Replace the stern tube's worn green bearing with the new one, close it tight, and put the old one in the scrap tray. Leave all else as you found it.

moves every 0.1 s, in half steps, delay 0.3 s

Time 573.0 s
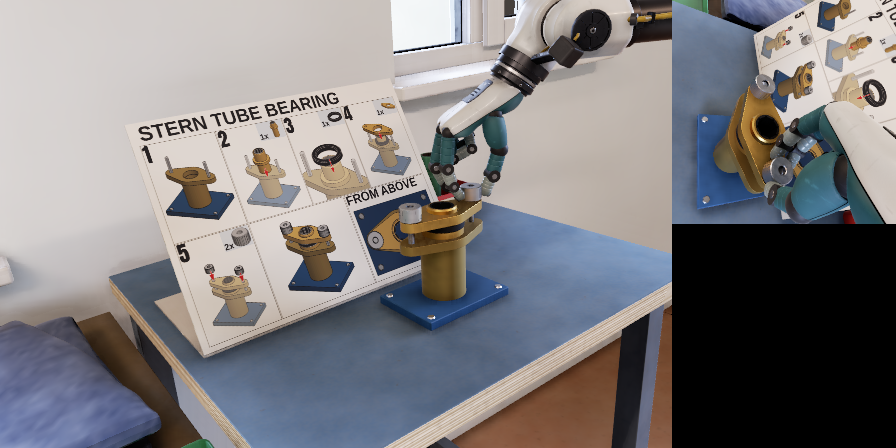C520 R539559437500600499400500502019t515529624i524563625m505563625r489543556l478542551e642507427

R499496496500540498500
R498498498502540500500
R498498498502540500500
R499496496500540498500
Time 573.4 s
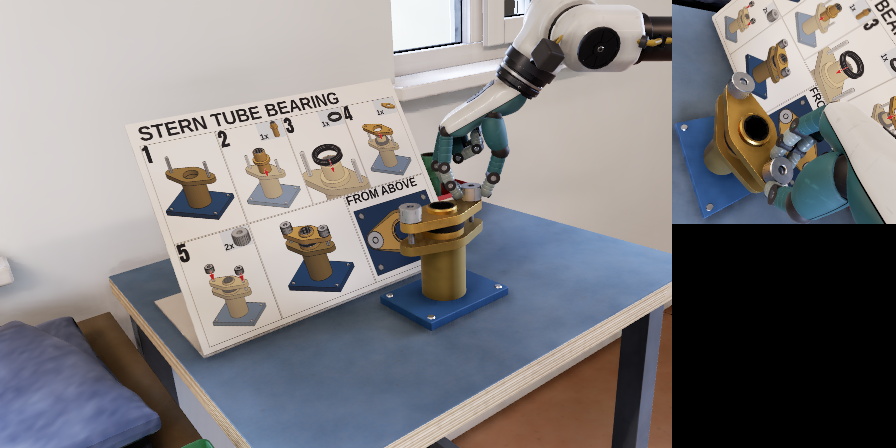C520 R539559437500600499405500530019t515529624i524564625m505563625r489543556l478542551e642517419

R498498498500540498500
R498498498500540498500
R499496496500540498500
R499498496500540498500
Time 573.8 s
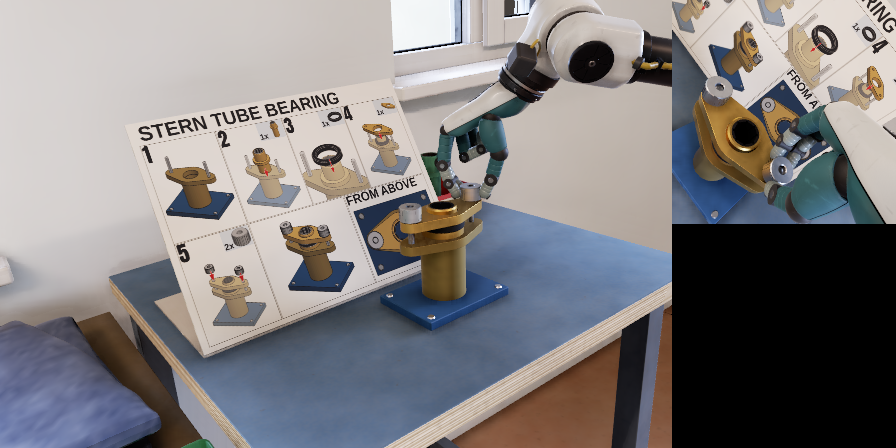C520 R539559437499600499415500553019t515529624i524564625m505563625r489543556l478542551e637529407

R498498498502540498500t503517495i498490497
R498498498500540498500
R498498498500540498500
R498498498500540498500
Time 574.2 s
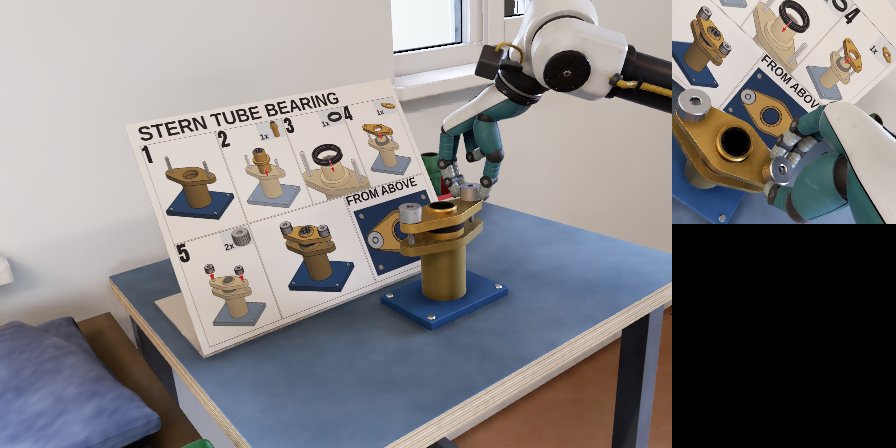C520 R539559437499600499436500577019t515529624i524564625m505563625r489543556l478542551e628538396

R498498498500540498500
R498498498500540498500
R498498498500540498500
R498498498500540498500
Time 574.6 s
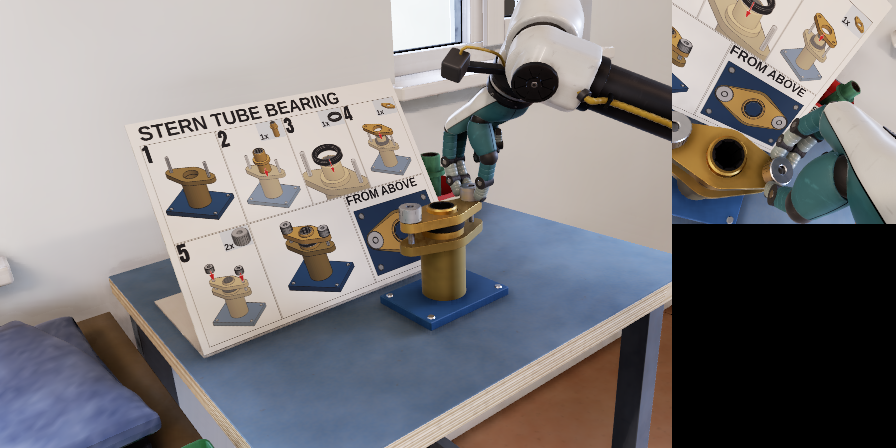C520 R539559437499600499461500592019t515529624i523564625m505563625r489543556l478542551e618543386

R498496498500540498500
R498498498500540498500
R498498498498540498500
R498498498498538498500
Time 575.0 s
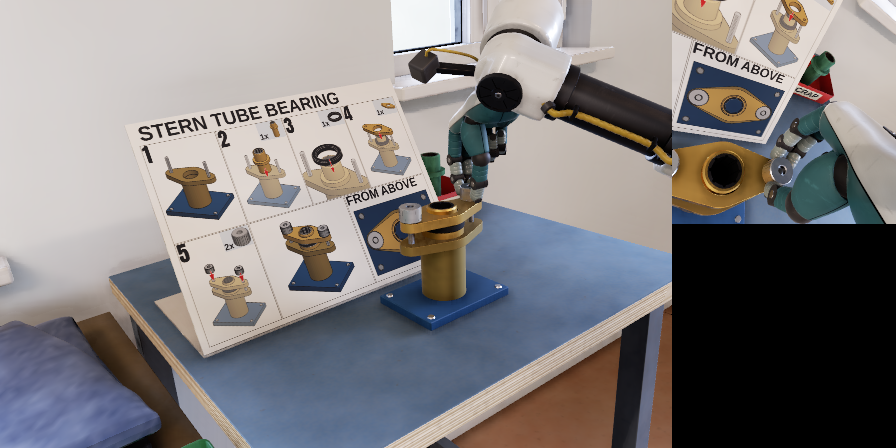C520 R539559437499600500488500599019t515529624i523563625m505562625r489543556l478542551e608544380

R498498498500524498500
hold
hold
Rt502513497i499492498m500495499
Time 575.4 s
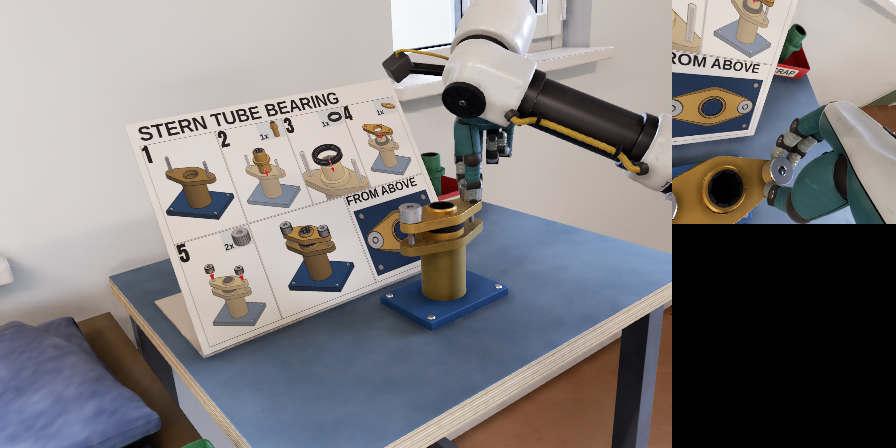C520 R539559437499600500516501599019t515528624i523563625m505562625r489543556l478542551e600544378

Rt501505499i500497499m500498499
Rt500499500i500501500m500501500
Rt500497500i500503500m500503500
Rt500495500i500505500m500505500
Rt500491500i500511500m500511500r500498504l501498503
Rt500494500i500508500m501509500r500499503l500499503
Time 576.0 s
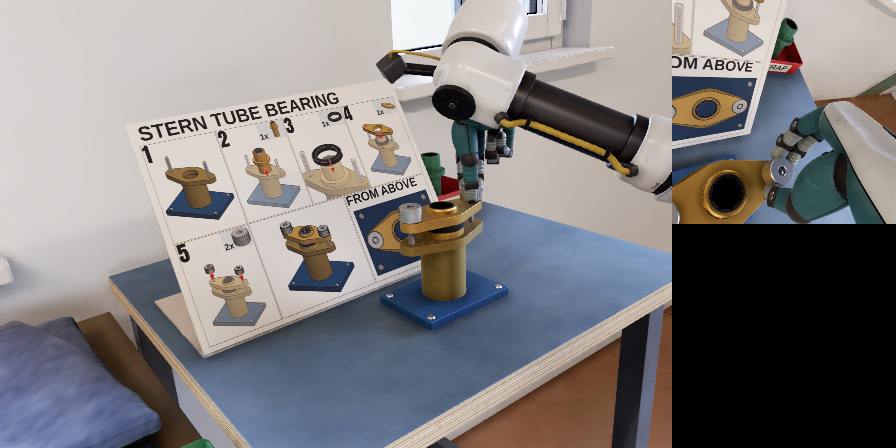C520 R539559437499600500520500598021t515527624i524564625m505563625r489543556l478542551e599543378

Rm501505500r500498506l500499504
hold
hold
Rr500500502l501498503
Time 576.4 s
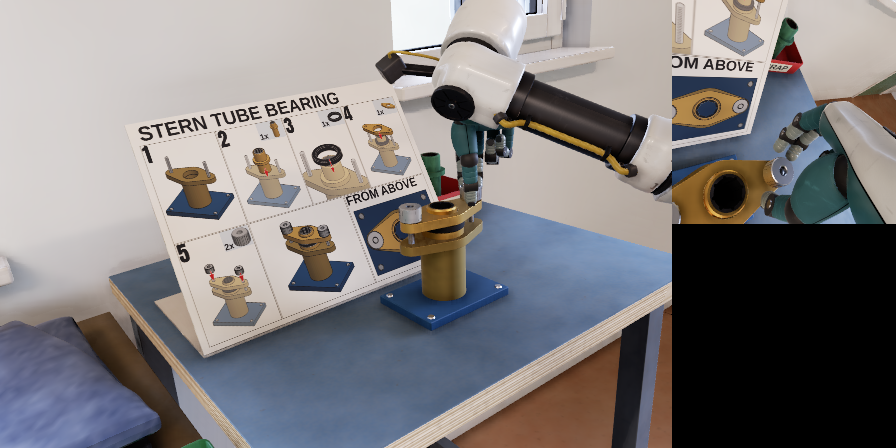C520 R539560437500600500520500598040t515519624i523574625m506574625r490541559l478541554e599543378

Rr500500502
Rr500500502l501499503
Rt500501500r500500502
hold
R500496498500498500500
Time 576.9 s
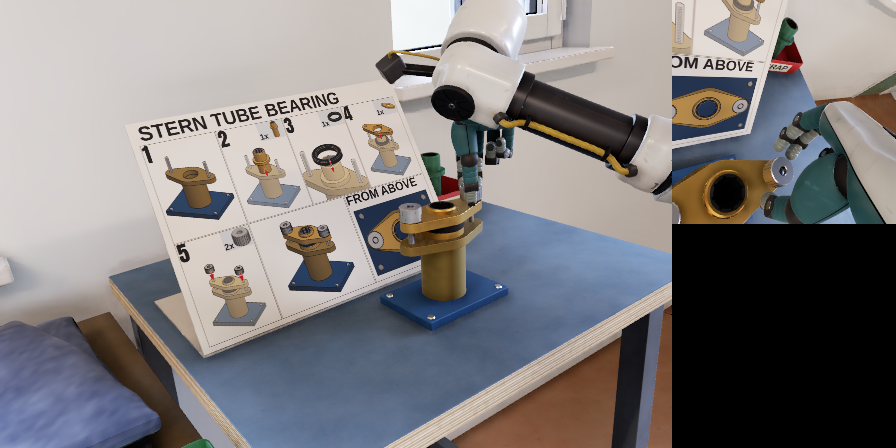C520 R539560437500600500520500598041t515519624i523574625m506574625r490540564l478539558e599543378

R500496498500484500500
R500496498500470500500
R500498498500462500500
R501496496500460502500
R501496496500460502500
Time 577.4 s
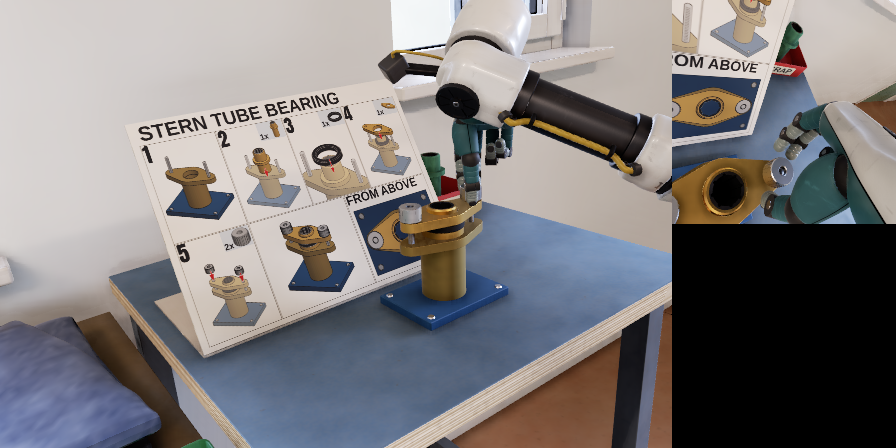C520 R539559437500600500515500599040t515519624i523574625m506574625r490540566l479539559e600544378

R499498496500462500500
R498498498500462500500
R498498498500460500500
R500496500500460500500
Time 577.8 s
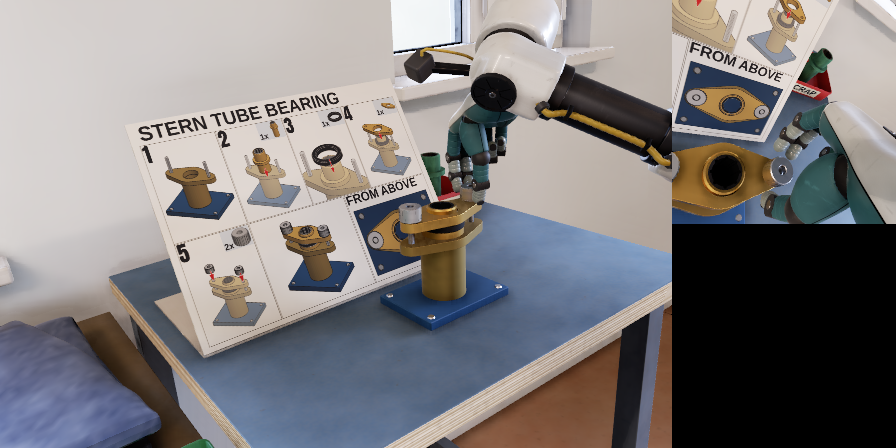C520 R539559437499600499487500599040t515519624i523574625m506574625r490540566l479539559e608544380

R500498498500462500500
R500496498500462502500
R498496498500462502500
R498496498500460500500
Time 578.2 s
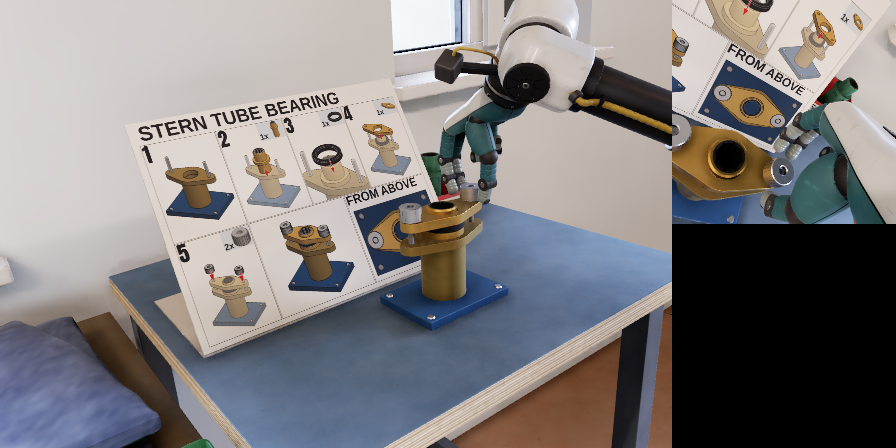C520 R539559437500600499457501590040t515519624i523574625m506574625r490540566l479539559e617543386

R498498498500460500500
R500498498500460500500
R500498498500462502500
R498498498500462502500
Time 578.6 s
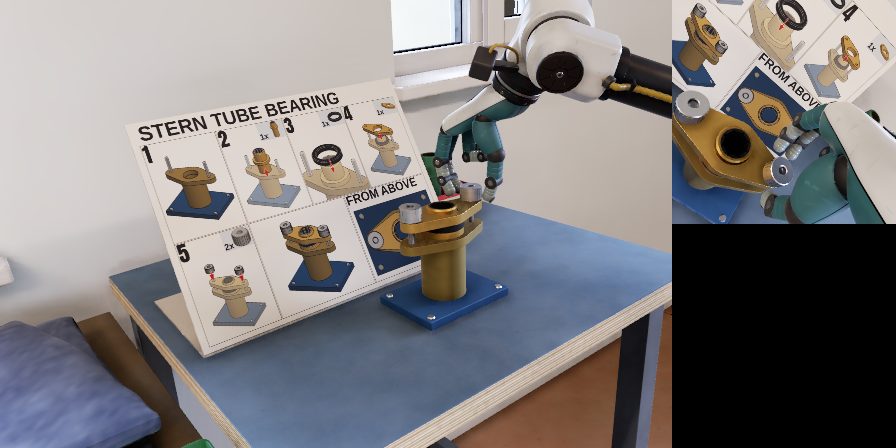C520 R539559437500600499433500574040t515519624i523574625m506574625r490540566l479539559e627539395

R498498498500460500500
R498496498500460500500
R498496500500462500500
R498496500500462500500
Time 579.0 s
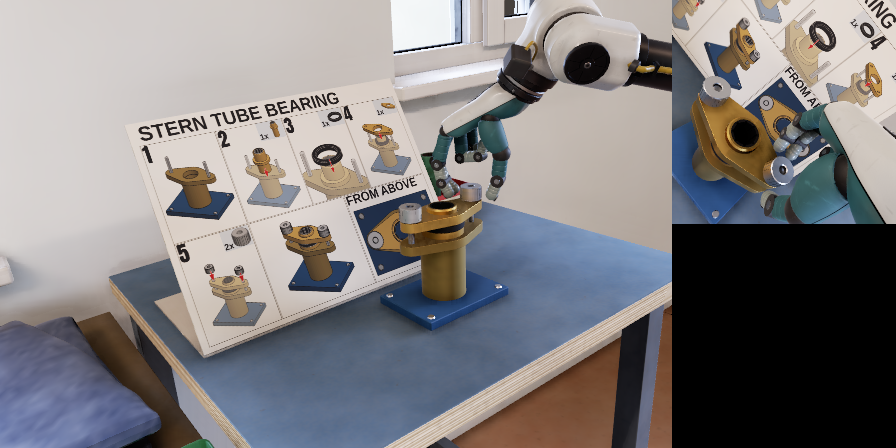C520 R539560437500600500415500552040t515519624i523574625m506574625r490540566l479539559e636530407

R496498497498462500500
R496498497498460500500
R498498498500460502500
R498498498500462502500
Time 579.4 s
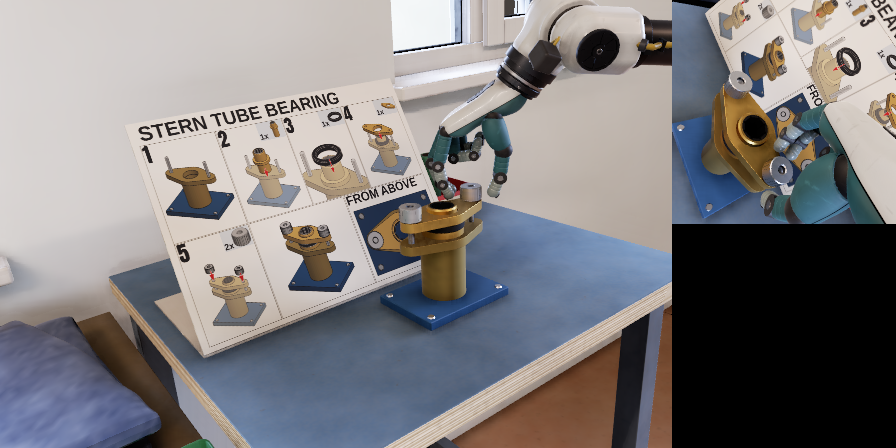C520 R539559437500600500404500527040t515519624i523574625m506574625r490540566l479539559e641518418

R498498498500462500500
R498496498500462500500
R498496500500460500500
R498496498500460500500
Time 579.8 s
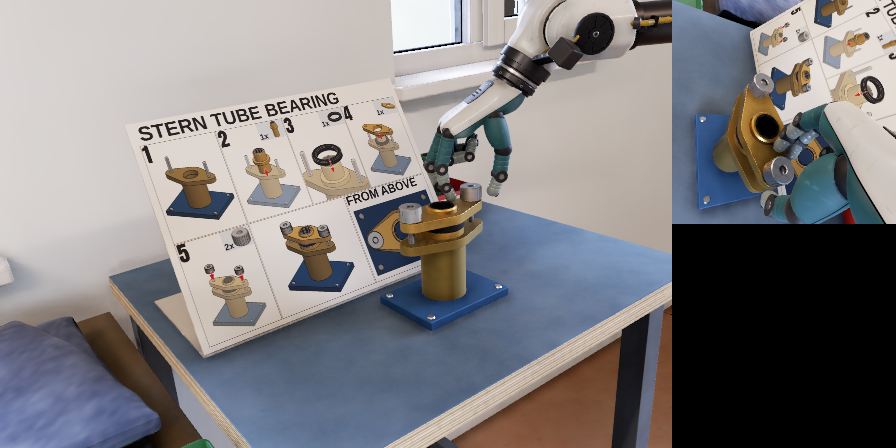C520 R539560437500600499400500502040t515519624i523574625m506574625r490540566l479539559e643508427

R498496498500462500500
R498496498500462500500
R498498498500460500500
R498498498500460500500
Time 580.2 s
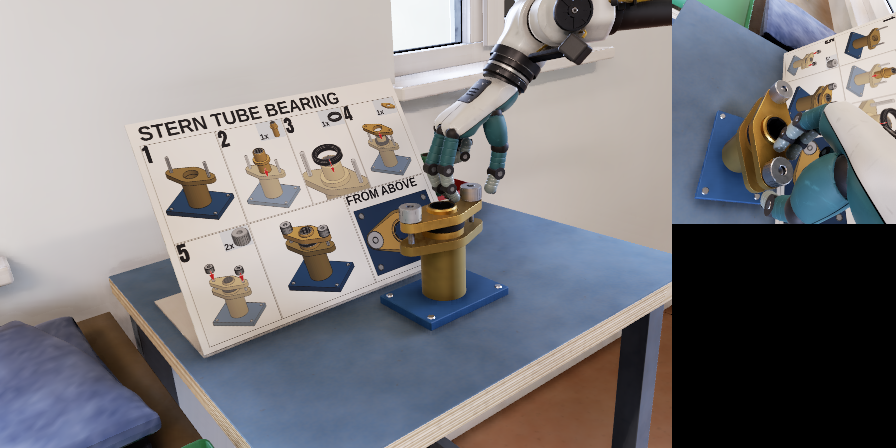C520 R539559437500600500405500470040t515519624i523574625m506574625r490540566l479539559e640503431

R498498498500460500500
R498498498500462500500
R498496498500462498500
R498496498500460498500
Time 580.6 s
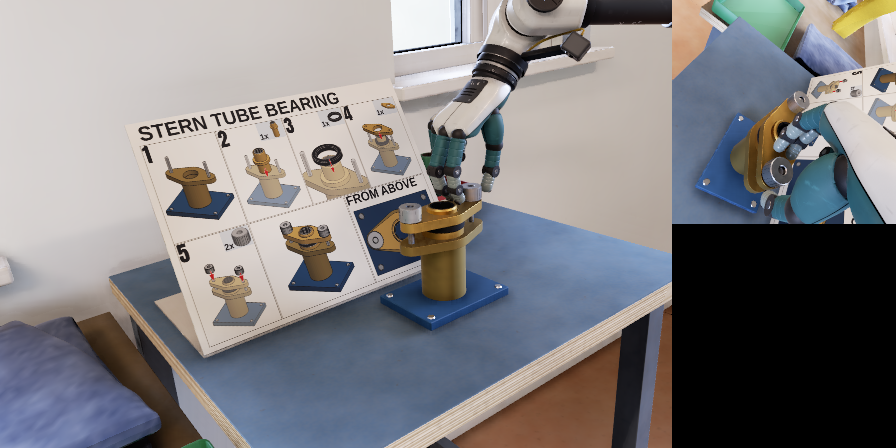C520 R539559437500600500417500444040t515519624i523574625m506574625r490540566l479539559e635506430

R499498496500460500500
R499498496500462500500
R498496498500462500500
R500498498500460498500
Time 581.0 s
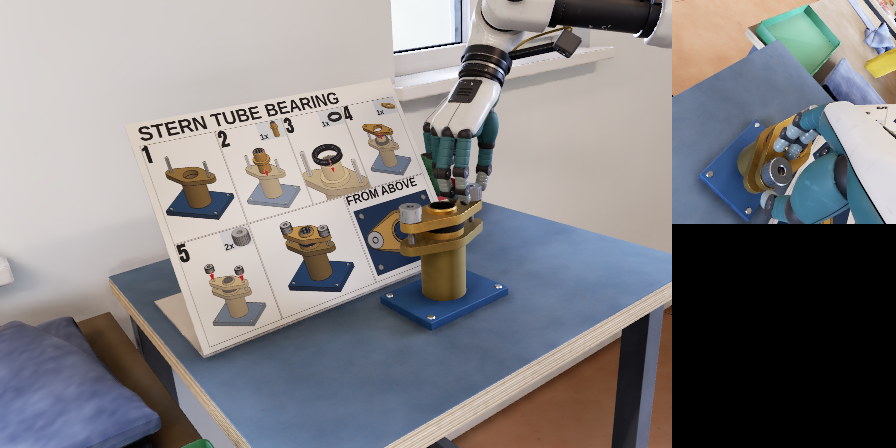C520 R539559437500600500436500423040t515519624i523574625m506574625r490540566l479539559e626512428

R500498498500460498500
R500498498500462498500
R500496500500464500500
R500496498500476500500
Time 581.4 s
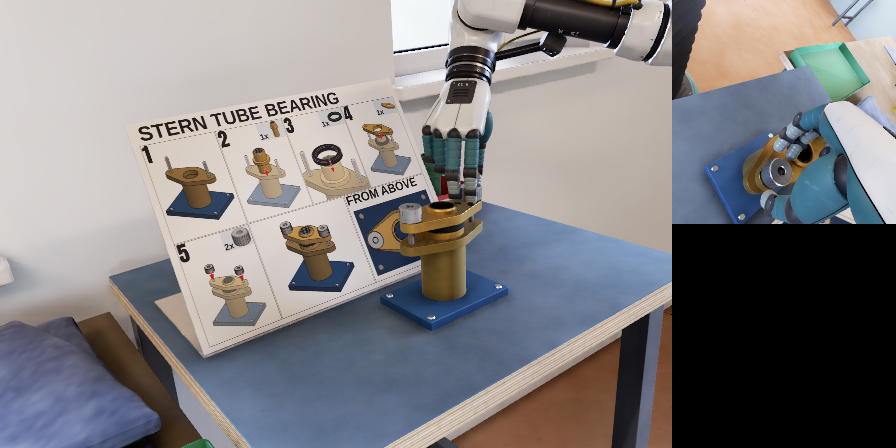C520 R539559437500600500460500408040t515519624i523574625m506574625r490540566l479539559e617517426

hold
hold
Rt500505500i500495500m500496500
hold
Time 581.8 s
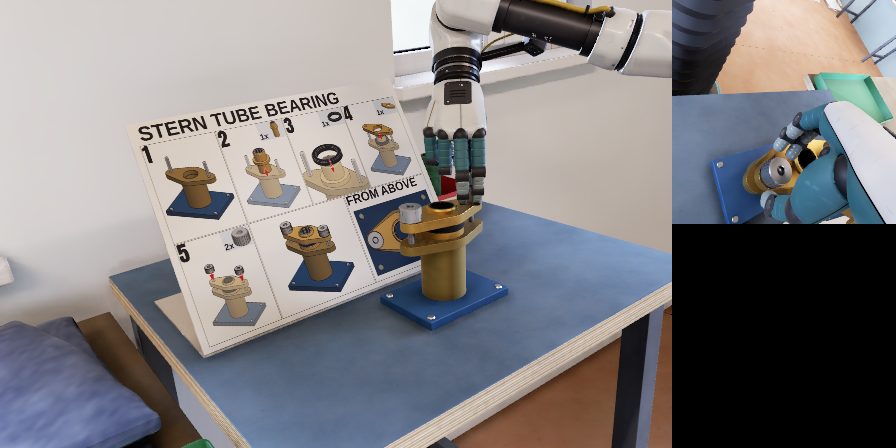C520 R539559437500600500481500402040t515519624i523574625m506574625r490540566l479539559e608520423

Rt500505500i500495500m500496500
Rt500504500i500495500m500496500
Rt500504500i500495500m500496500
Rt500504500i500495500m500496500
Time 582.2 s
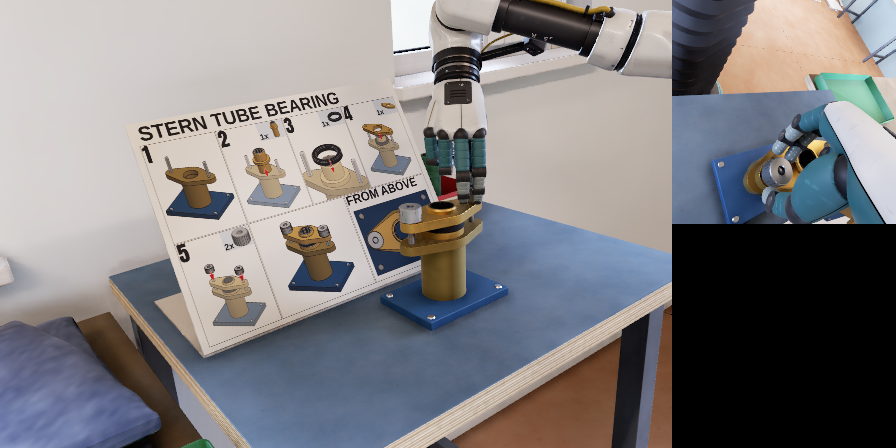C520 R539559437501600500480500402032t515524624i523570625m506571625r490540566l479539559e608520423

Rt500499500i500495500m500496500
Ri500497500m500496500
Ri500500499m500496501
Rm500495500
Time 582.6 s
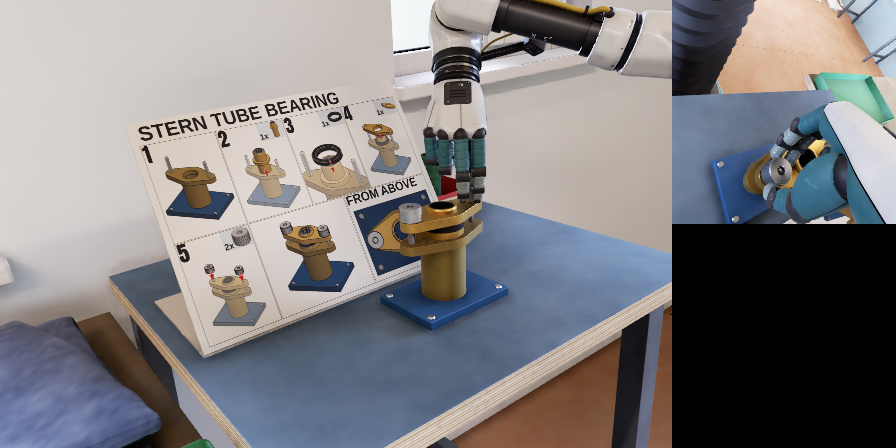C520 R539559437501600500480500402024t515527625i524565626m506566625r490540566l479539559e608520423

Rt500504499i500497499m500499499
Rt501510498i499493499m500497498r500500499l500500499
Rt501515496i499491498m500494497r500500497l501500497
Rt501512497i499493498
Rr500500497l501501497
Rr500500497
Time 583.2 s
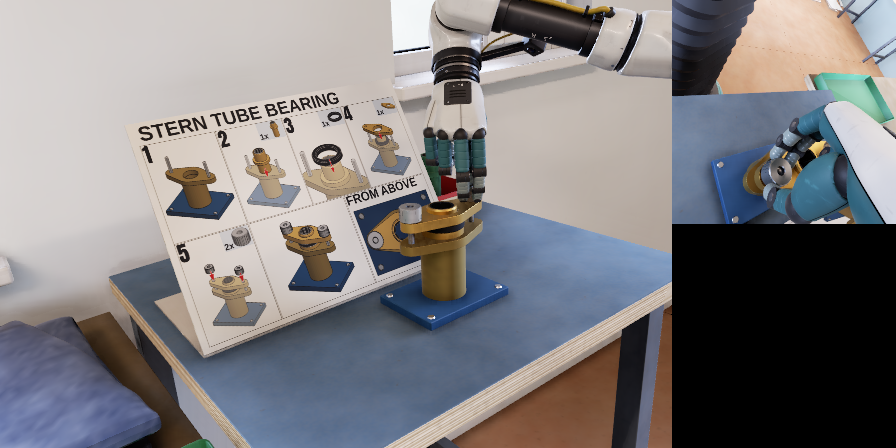C520 R539559437501600500480500402021t515527624i524563625m506562625r490540565l478539559e608520423

Ri499493498m499495498l500500498
Rr500501497l500500498
hold
R500496498500502500500m500495498r500501497l500501498
R500496498500516500500
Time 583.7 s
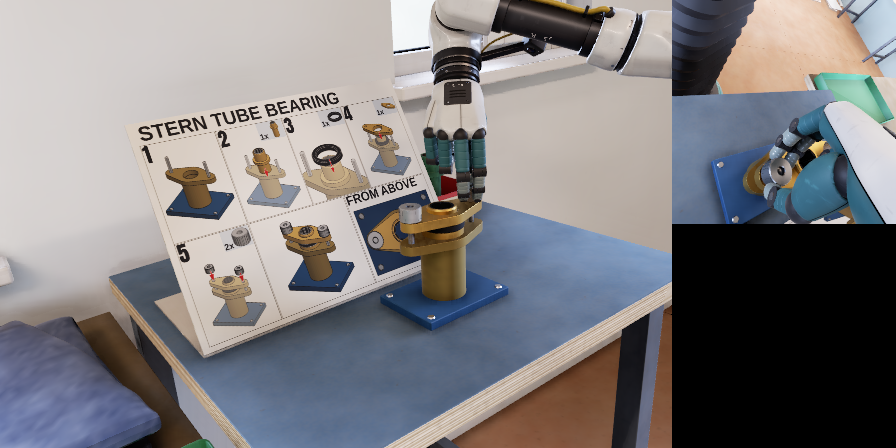C520 R539559437501600500480500402020t515527624i524563625m507562625r490540561l479540555e608520423

R502498498502532500500
R502498498502538500500r500501499l500501499
R502496498500540500500i498492498
R500498498500540500500t503513497i498491498m500494498r500501499l500501499
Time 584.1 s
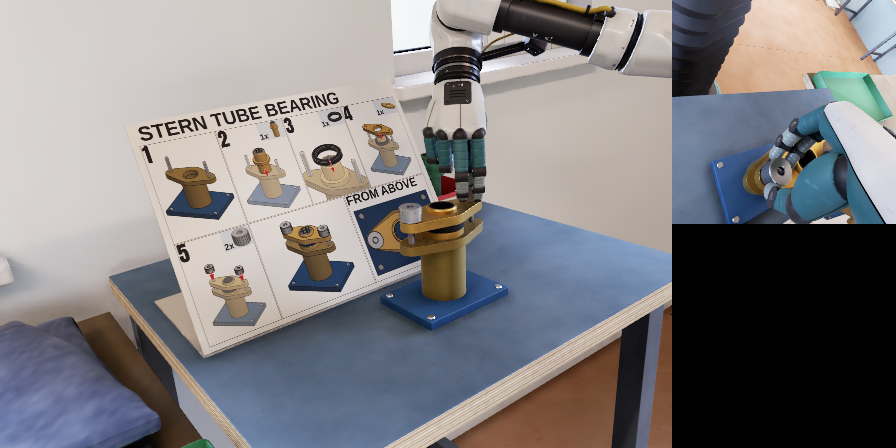C520 R539559437501600500476500403020t515527624i524563625m506562625r490541557l478540553e609520423

R500498498500540500500t504515496i498491497m500493497r500501499
R500498498500540500500t504516496i498490497
R500498498500540500500
R500498500500540500500
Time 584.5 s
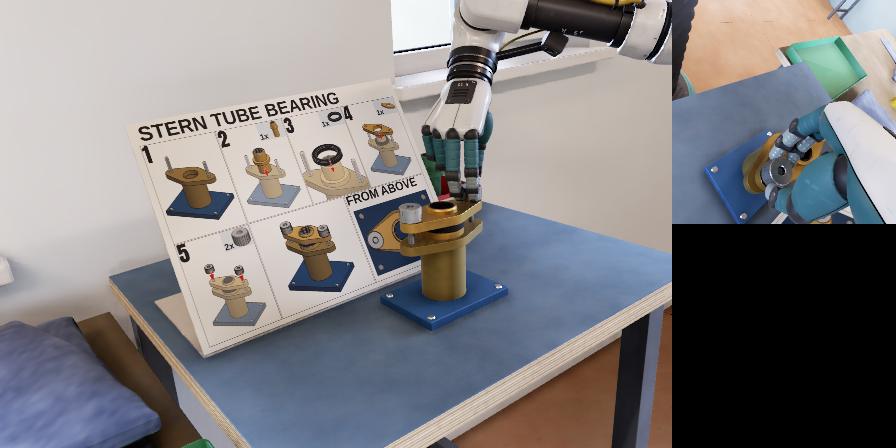C520 R539559437501600500450500413020t513527624i524562626m506562625r490542557l478541551e619516426

R500498498500540500500
R500498498502540500500
R500498498502538500500
R500496498500538500500
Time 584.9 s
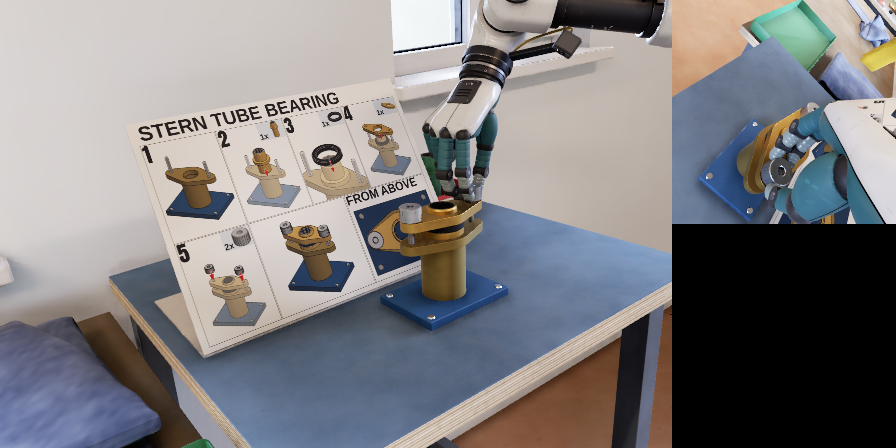C520 R539559437501600499428500431019t514528624i524562626m506562625r490543556l478542551e628511429

R500498498500540500500
R501498496500540500500
R501496496502540500500t504513497i498491497m500495499
R501498496502540500500t504515496i498490497m500494498
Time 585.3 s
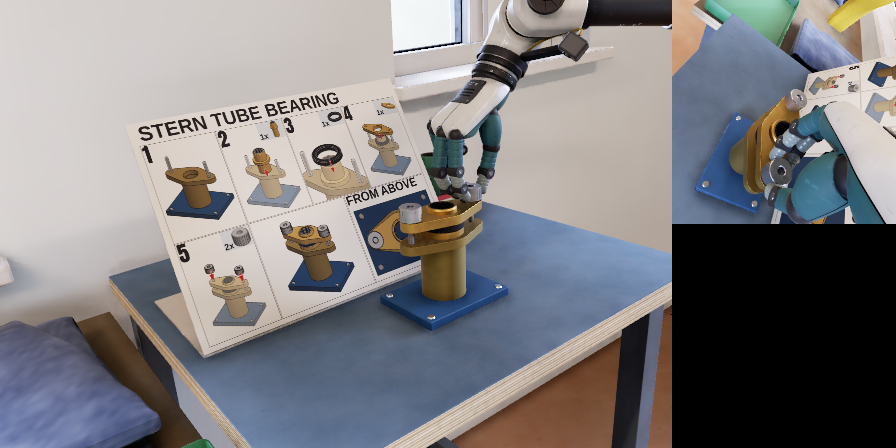C520 R539559437501600499411501454019t514528624i524562626m506562625r490543556l478542551e636506430

R501498496500538500500t505516495i498489496
R501498496500538500500
R500498498500540500500t505516496
R501498496500540500500
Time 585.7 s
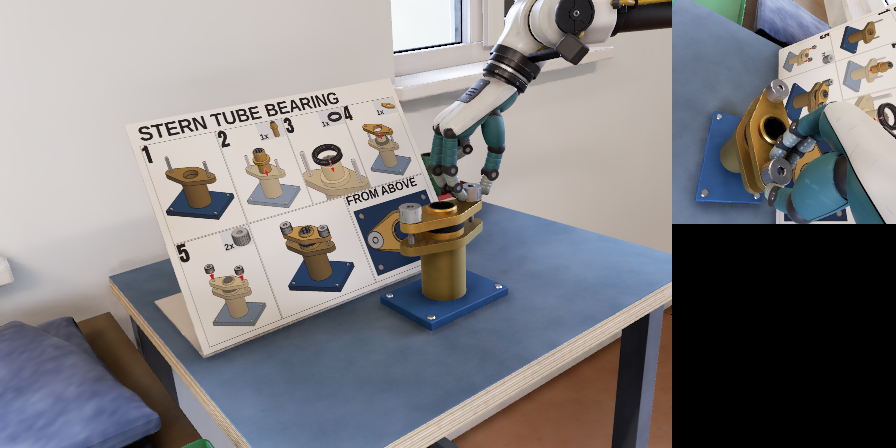C520 R539559437500600499402500481020t514528624i524562626m506562625r490543556l478542551e641504430

R501498496502540498500
R501498496502540498500
R501498496500540500500
R499498496500540500500
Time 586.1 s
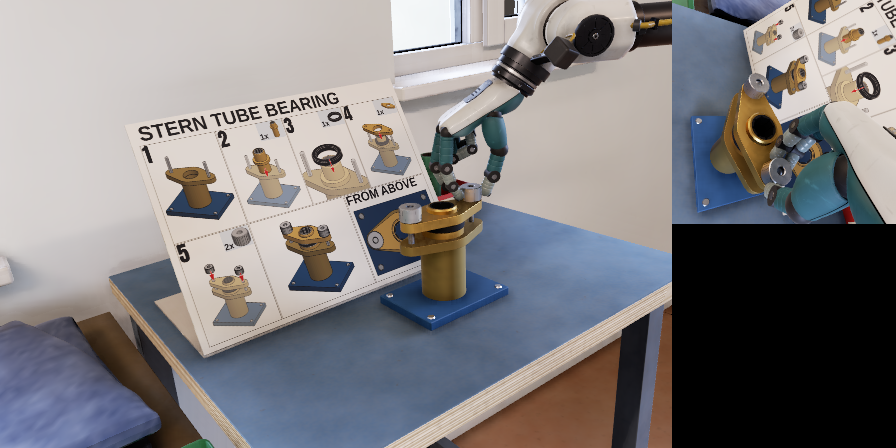C520 R539559437500600499400500506019t515528624i524562625m506562625r490543556l478542551e643509425

R499498496500540498500
R499498496500540498500
R499498496500538498500
R499498496500540498500
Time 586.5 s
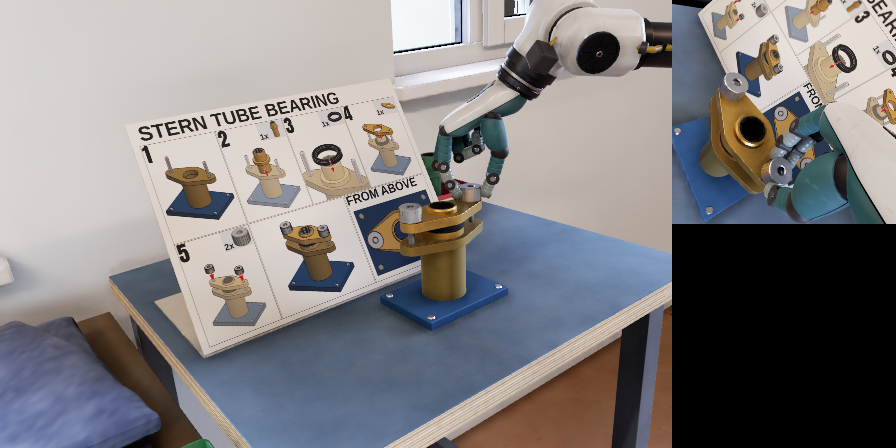C520 R539559437499600499407500537019t515528624i524563625m506562625r490543556l478542551e641521416

R499498496500540500500
R499498496500540500500
R497498495500540498500
R497498495500540498500
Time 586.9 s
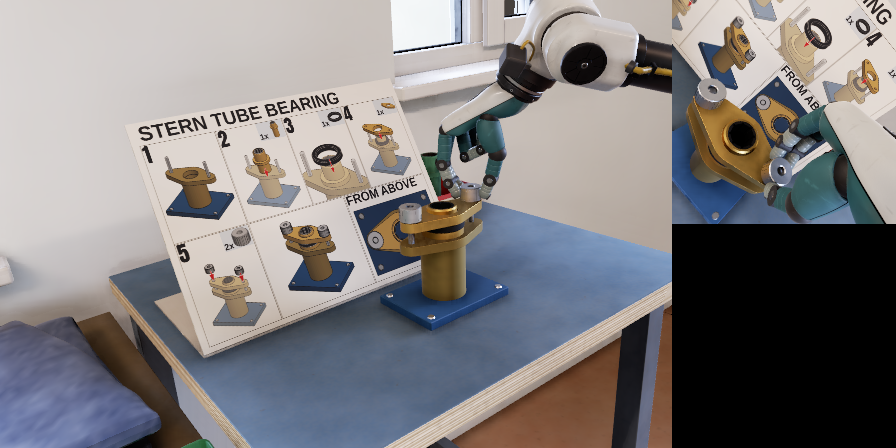C520 R539559437500600499421500562019t515528624i524562625m506562625r490543556l478542551e634532404

R497498495500540498500
R497498495500540498500
R497498495500540498500
R497498495500540500500
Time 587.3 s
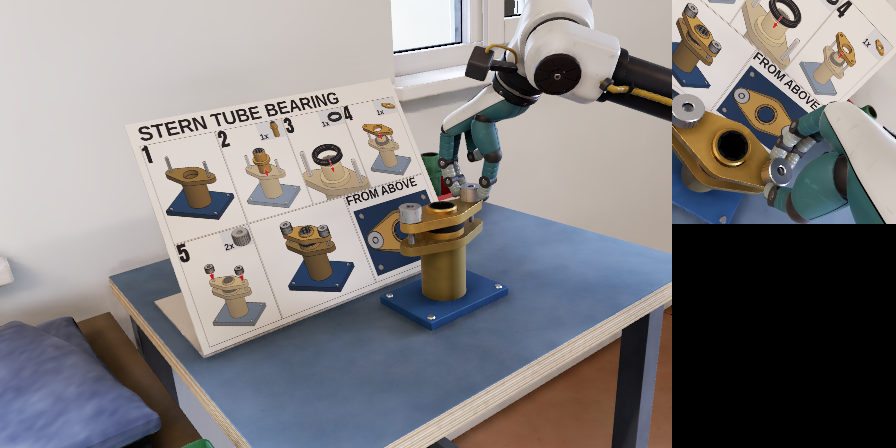C520 R539559437499600499442500581019t515528624i524562625m506562625r490543556l478542551e625540393

R497498495500538500500
R497498495498538498500
R497498495498538498500
R497498495500540498500
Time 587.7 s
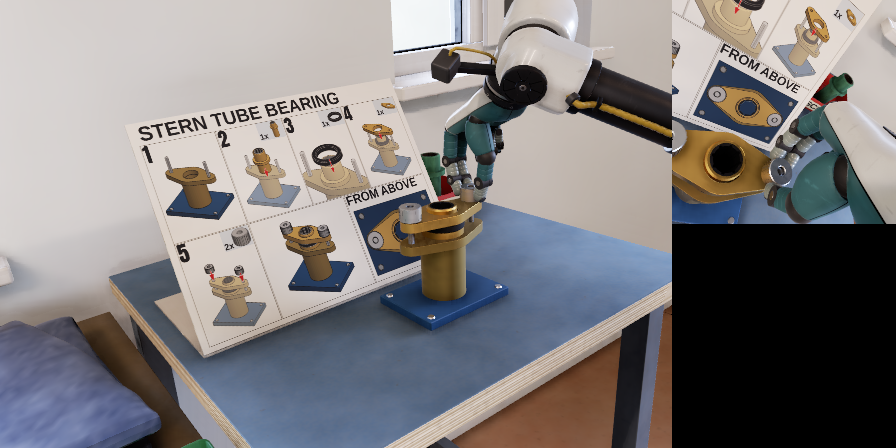C520 R539559437499600500468500595019t515528624i524562625m506562625r490543556l478542551e615543384

R497498495500540500500
R497498495500540500500
R497498495498538500500
R495498495498524498500
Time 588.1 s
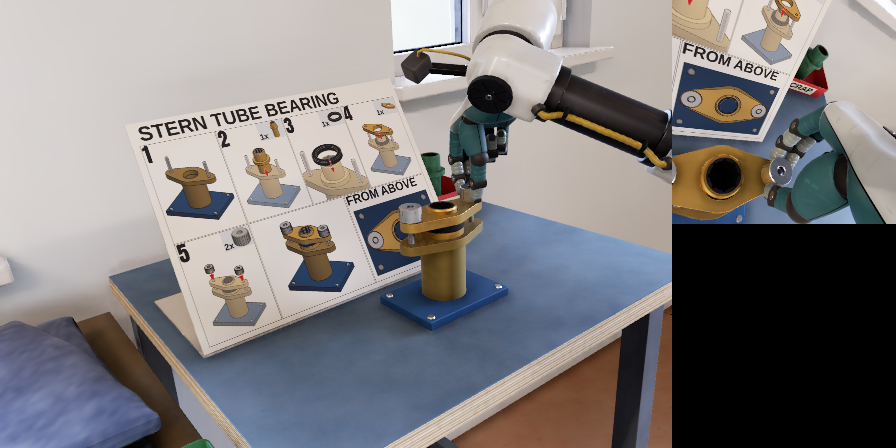C520 R539559437499600500495500600019t515528624i524562625m506562625r490543556l478542551e606544379

hold
hold
Rt503512497i499491497m500496499
Rt501504499i500497499m500499499
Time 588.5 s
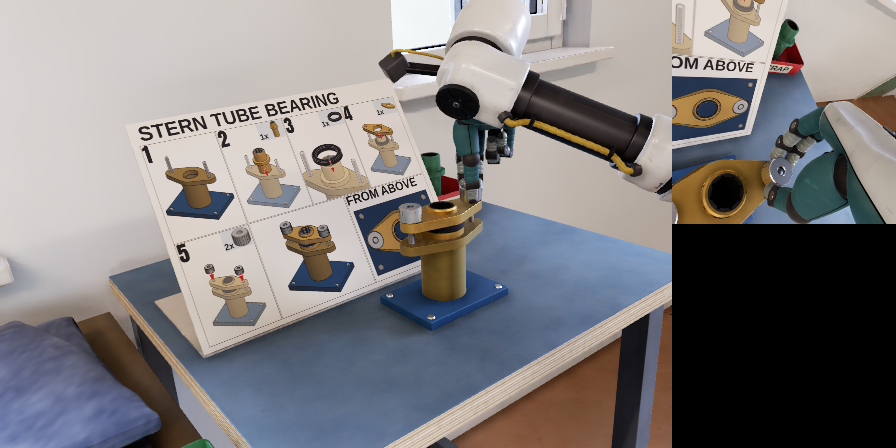C520 R539559437499600500519500598019t515528624i524562625m506562625r490543556l478542551e599544378

Rt500499500i500501500m500501500
Rt500497500i499503500m500503500
Rt500495500i499505500m500505500
Rt501491500i500511500m500512500r500500503l501498502
R500498498500500500500t501494500i500509500r500499504l500499503
Rt501497500i500505500m500505500r500498507l501498505
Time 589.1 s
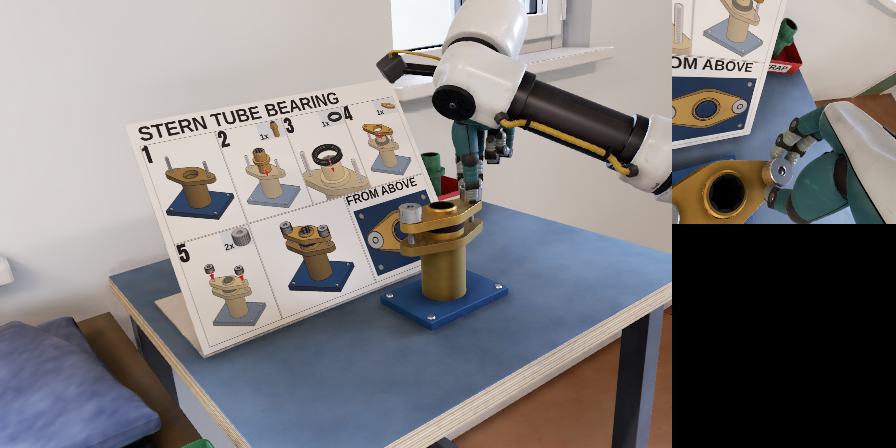C520 R539559437499600500520500598024t514526624i524565625m506565626r490543556l478542551e599543377

Rr500499504l500500504
Rr500500503l500500502
Rt500501500r500500502l500500502
hold
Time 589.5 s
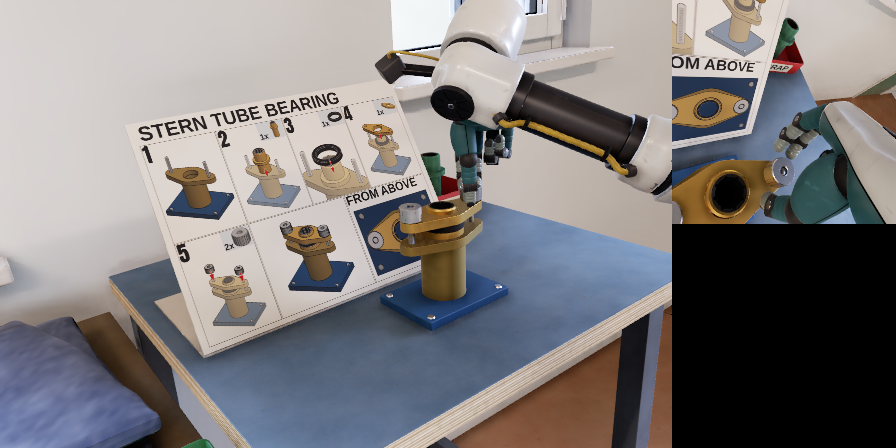C520 R539560437499600500520500598041t515519624i523575625m506576626r490541561l478540555e599543377

Rr500500502
Rr500500502l501500501
hold
R499496496500498500500l500500501
R499496496500484500500
R500498498500470500500
R502498500500462500500
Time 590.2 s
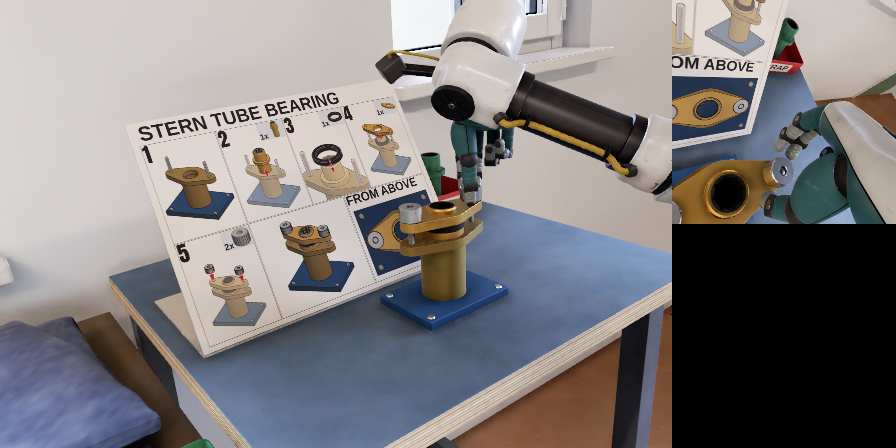C520 R539560437499600500520500598040t515519624i523575625m506575626r490541566l479540559e599543378

R500496498500460500500
R500496498500460500500
R500498498500462500500
R500498498500462500500
